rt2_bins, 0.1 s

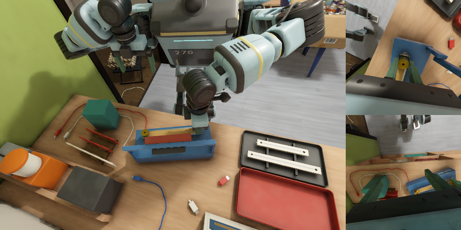R 389 -189 235, 0 0 -100, 0 100 0, 110. L 549 46 106, 0 0 -100, 99 17 0, 27. Camera 841 56 624, -54 -17 -82, -14 98 -11

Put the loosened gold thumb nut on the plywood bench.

0 128 128 128 128 128 128 0 128 128 129 128 128 128 215
